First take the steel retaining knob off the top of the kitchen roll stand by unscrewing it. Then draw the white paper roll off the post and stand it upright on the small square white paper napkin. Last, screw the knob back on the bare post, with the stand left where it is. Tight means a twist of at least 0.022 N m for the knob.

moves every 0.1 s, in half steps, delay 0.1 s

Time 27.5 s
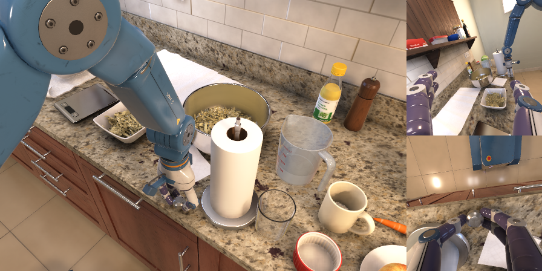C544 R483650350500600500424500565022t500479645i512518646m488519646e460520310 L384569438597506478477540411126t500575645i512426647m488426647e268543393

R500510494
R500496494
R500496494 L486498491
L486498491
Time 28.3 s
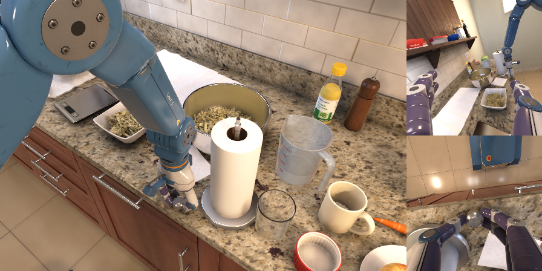C544 R483650350500600500424500565022t500479645i512518646m488519646e460520310 L384569438597506478477540411126t500575645i512426647m488426647e268543393

R501498492500504500500t500499500i500499500m500499500
R501498492498506499500t500498500i500502500m500502500
R500498494498506499500t500496500i500504500m500504500
R500490494500506500500t500490500i500512500m500511500
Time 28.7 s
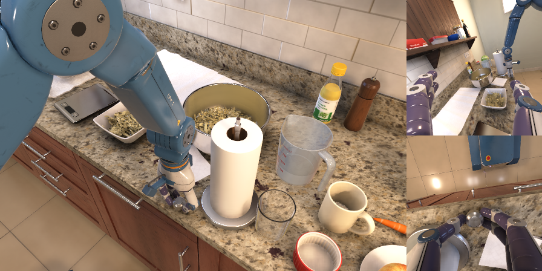C544 R483650350500600500426500567025t500477645i512519647m488520647e460520310 L384569438597506478477540411126t500575645i512426647m488426647e268543393

R500476494t500476499i500525499m500524499
R500452494501504498500t500469500i500531500m500531500
R500424494499506497500t500464500i500536500m500535500
R502404494498508499500t500477500i500524500m500524500
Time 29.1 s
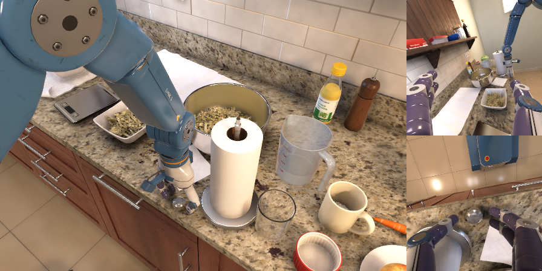C544 R483645350500600500428500569066t500457646i512540647m488540647e459517307 L384569438597506478477540411126t500575645i512426647m488426647e268543393

R502396494500508500500i500517499m500517499
R504392495500510500500t500493499
R506392494498510499500
R512392496497510501500t500496500
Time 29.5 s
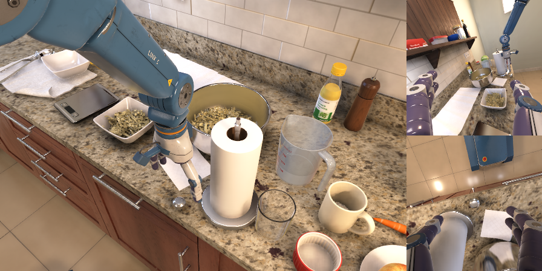C544 R483624350501600501432500574116t500434646i512566647m488566647e451506296 L384569438597506478477540411126t500575645i512426647m488426647e268543393

R518392498499510502500t500499500
R524394498501510498500t500501500
R533396496504508493500
R549408498508504488500
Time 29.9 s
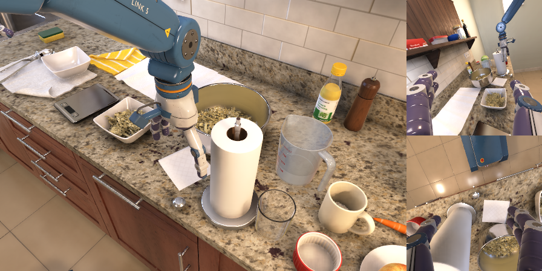C544 R487602350501600501438500578120t500431645i512568647m488568647e446501287 L384569438597506478477540411126t500575645i512426647m488426647e268543393

R568426498512502483500
R582448500515502482500
R589466501515502482500
R578478499512500483500
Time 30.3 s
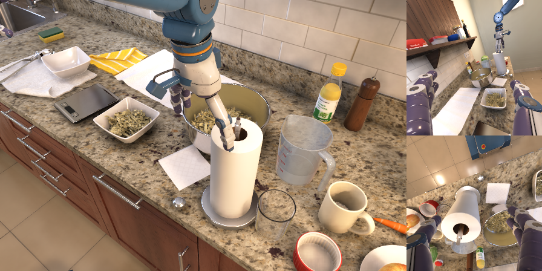C544 R500586351511599509439499579119t500431645i512568647m488568647e447500278 L384569438597506478477540411126t500575645i512426647m488426647e268543393

R558486497509500486500
R533492496
hold
R499498496
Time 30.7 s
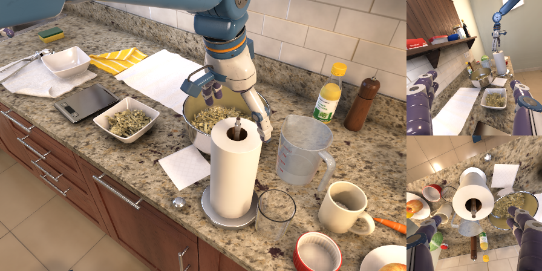C544 R514583351519597516439499579119t500431645i512568647m488568647e453503275 L384569438597506478477540411126t500575645i512426647m488426647e268543393

hold
R498498493501500498500
hold
R498498493
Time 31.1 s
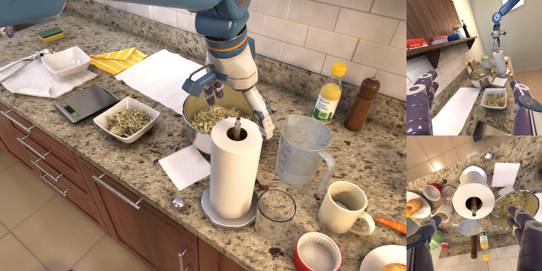C544 R514583352520597516439500579119t500431645i512568647m488568647e453503275 L384569438597506478477540411126t500575645i512426647m488426647e268543393

R498506495
R498518495
R498536493
R498554493
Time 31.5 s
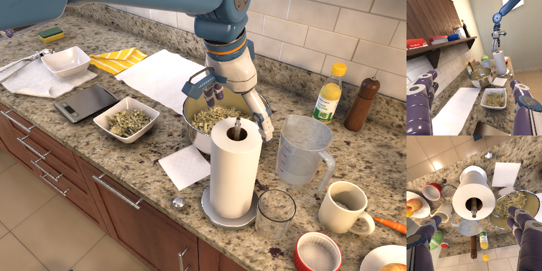C544 R514585352520597516439500579119t500431645i512568647m488568647e453503275 L384569438597506478477540411126t500575645i512426647m488426647e268543393

R500564494
R499568491
R499560491
R497546490
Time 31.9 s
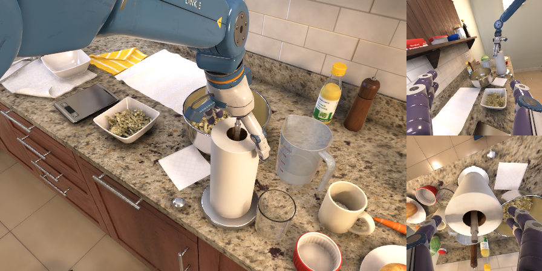C544 R514597352520597516439500579119t500431645i512568647m488568647e458506277 L384569438597506478477540411126t500575645i512426647m488426647e268543393

R496526492
R496510492
hold
R499498491
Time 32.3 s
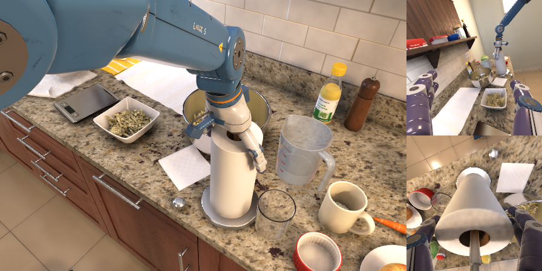C544 R514604352520597516439500579119t500431645i512568647m488568647e460508278 L384569438597506478477540411126t500575645i512426647m488426647e268543393

hold
Rt500505500i500495500m500495500
hold
R498496493i500495500m500495500
Rt500503500i500495500m500495500
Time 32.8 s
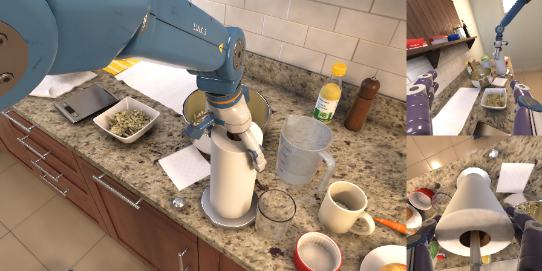C544 R514604352520597516439500579110t500436645i512563647m488563647e460508278 L384569438597506478477540411126t500575645i512426647m488426647e268543393

Ri500495500m500495500
Rt500498500i500495500m500495500
Rt500496500i500495500m500495500
Ri500495500m500495500
Ri500495500m500495500
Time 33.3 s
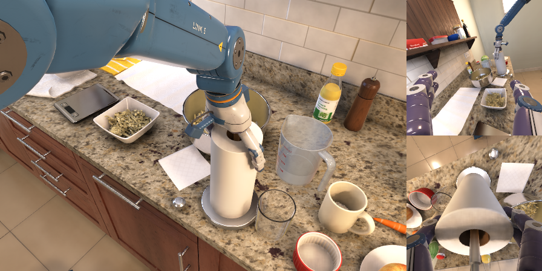C544 R514604352520597516439500579104t500436646i512557647m488557647e460508278 L384569438597506478477540411126t500575645i512426647m488426647e268543393

Ri500501500m500495500
Ri500501500m500495500
Rm500495500
Rt500507500i500497500m500498500
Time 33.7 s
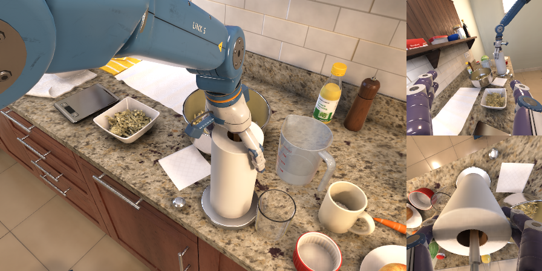C544 R514604352520597516439500579103t500433646i512556647m488552646e460508278 L384569438597506478477540411126t500575645i512426647m488426647e268543393

Rt500511501i500494500m500496500
Rt500513502i500491501m500493501
Rt500509501m500491501
Rt500510500i500491500m500488500
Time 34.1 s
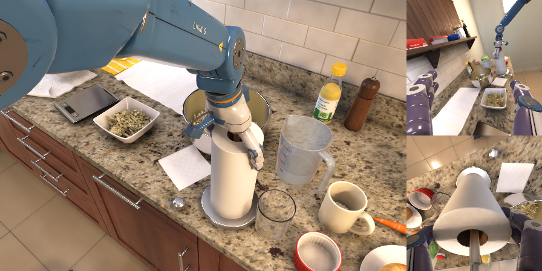C544 R514604352520597516439500579095t500440646i512553647m488551647e460508278 L384569438597506478477540411126t500575645i512426647m488426647e268543393

Rt500509500
R499496491
hold
R499494491
hold
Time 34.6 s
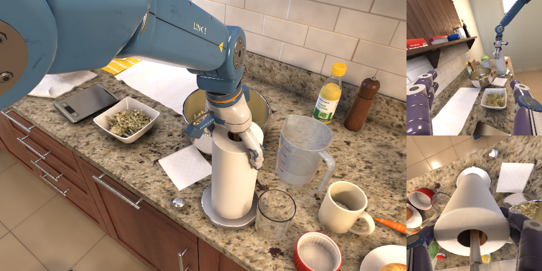C544 R514604352520597516439500579091t500441645i512550647m488549647e460508278 L384569438597506478477540411126t500575645i512426647m488426647e268543393

R496486492
R498470493
R498446493t500512501i500492500m500489500
R498420493
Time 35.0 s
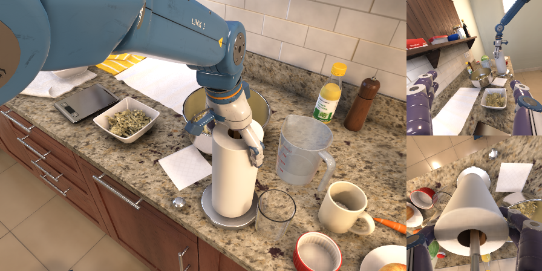C544 R514601352520597516439500579089t500442645i512549647m488547647e459507277 L384569438597506478477540411126t500575645i512426647m488426647e268543393

R496400492
R496386492
R498382495
R499380496
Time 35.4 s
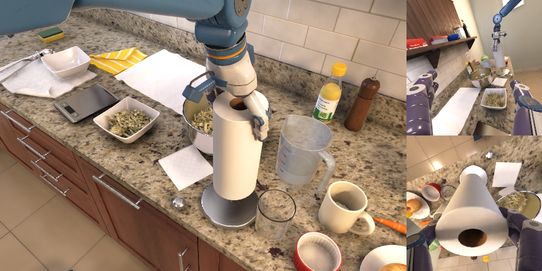C544 R514582351521597516439500579087t500443645i512548647m488547647e453503275 L384569438597506478477540411126t500575645i512426647m488426647e268543393

R499380496
R498382495
R496382494
R496382492
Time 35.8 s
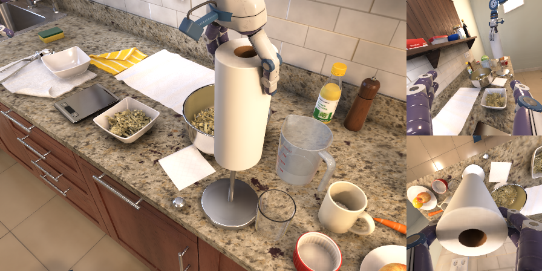C544 R514558352520597516439500579086t500444646i512548647m488546647e446499276 L384569438597506478477540411126t500575645i512426647m488426647e268543393

R490388499
R478396507500498500500
R454424524500490500500
R426466544500480500500
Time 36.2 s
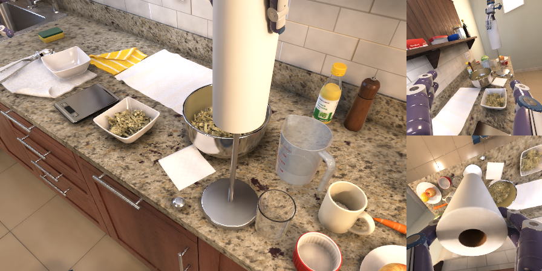C544 R512534353520597516438500579085t500444646i512548647m488546647e443498282 L384569438597506478477540411126t500575645i512426647m488426647e268543393

R407498557500474500500
R404518558500474500500
R412538555500474500500
R420558549502474501500
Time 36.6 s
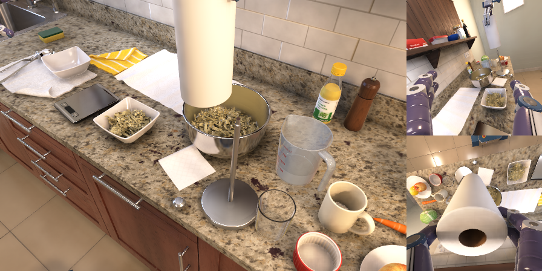C544 R496532365518597518426501567085t500444646i512547647m488546647e433496288 L384569438597506478477540411126t500575645i512426647m488426647e268543393

R436580539502478501500
R456596525
R470610515
R484612505
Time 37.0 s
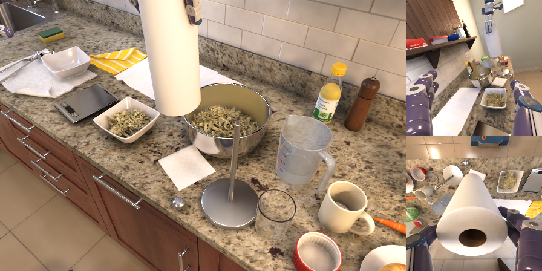C544 R483548374515597521417501556085t500444646i512547647m488546647e423494292 L384569438597506478477540411126t500575645i512426647m488426647e268543393

R492614499
R498612495
R498612495
R496614494
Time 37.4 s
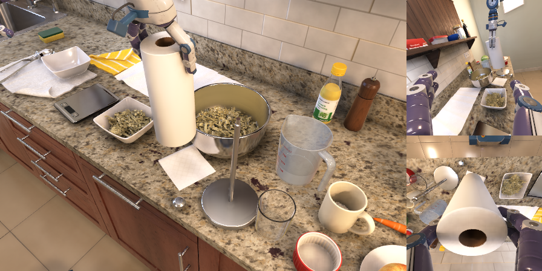C544 R481572376515597521417501556085t500444646i512547647m488546647e422495295 L384569438597506478477540411126t500575645i512426647m488426647e268543393

R495604496
R497590497
R497572497
R498554495
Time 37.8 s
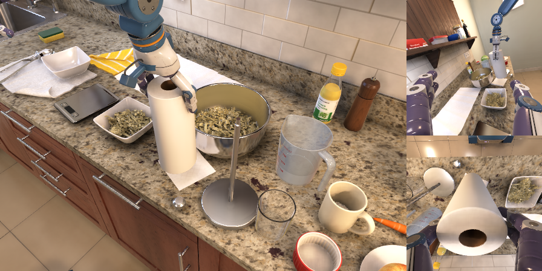C544 R481594376515597521417500556085t500444646i512547647m488546647e426498301 L384569438597506478477540411126t500575645i512426647m488426647e268543393

R496530494
R496512494
hold
hold
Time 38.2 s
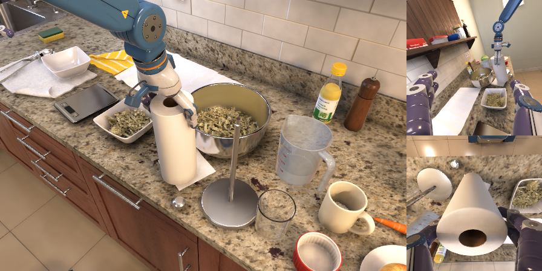C544 R481603375515597521417500556085t500444646i512547647m488546647e428500304 L384569438597506478477540411126t500575645i512426647m488426647e268543393

hold
hold
hold
R496494499
hold
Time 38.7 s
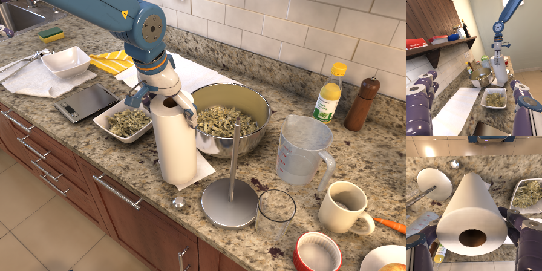C544 R481603375515597521417500556085t500444646i512547647m488546647e428500304 L384569438597506478477540411126t500575645i512426647m488426647e268543393

hold
hold
R498498499
R499498502
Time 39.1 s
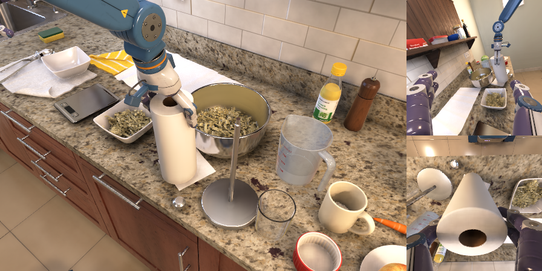C544 R481602376515597521417500556085t500444646i512547647m488546647e428500305 L384569438597506478477540411126t500575645i512426647m488426647e268543393

R501500504502500501500
R502500507
R504502508
R502502505
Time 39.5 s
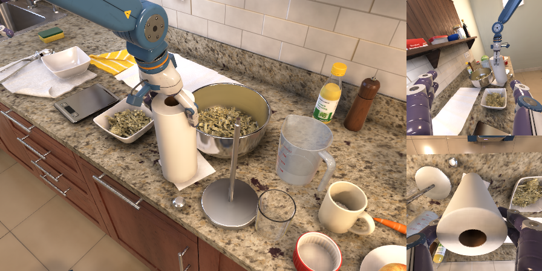C544 R481603377515597522417500556085t500444646i512547647m488546647e429501306 L384569438597506478477540411126t500575645i512426647m488426647e268543393

R502502505
R501502504502500501500
R501504504
R499504502
